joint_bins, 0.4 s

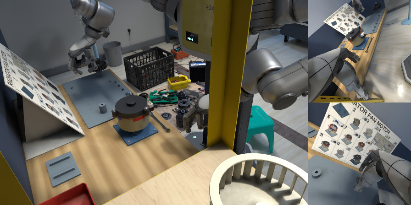R joints 109 76 -105 127 -114 74 -77, 521 -263 119, 0 0 -100, 90 -43 0, 10, tips 17 32 122, 18 70 123, 7 47 80, -11 43 71. L joints 103 97 -126 127 -70 22 152, 428 265 67, 0 0 -100, -56 83 0, 104, tips 9 10 133, 26 -112 134, 7 -112 135, -11 -43 71. Torso joints 660. Base. Camera 901 583 553, -53 -63 -56, -72 69 -8

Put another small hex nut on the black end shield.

119 151 123 125 118 113 107 24 128 128 128 128 128 128 128 128 128 128 128 128 128 128 128 128 128 128 128 254 128 128 128 128 128 128 128 128 128 128 128 128 128 128 128 128
